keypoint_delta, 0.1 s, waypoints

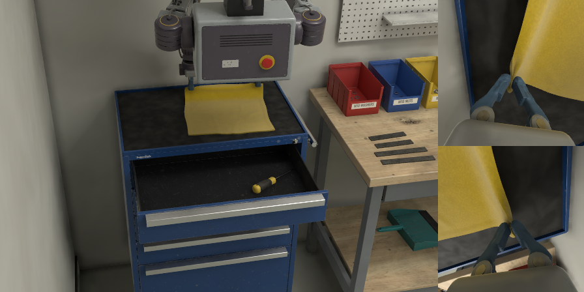R 168 1162 2227, -1 100 10, -11 -10 99, 2. L -101 1163 2197, -1 100 9, 12 9 -99, 4. Base. Camera 1363, 1 55 83, 100 -1 0

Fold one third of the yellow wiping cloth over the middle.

R507477422496495547497490537 L508477422494496547495490537 B500500500
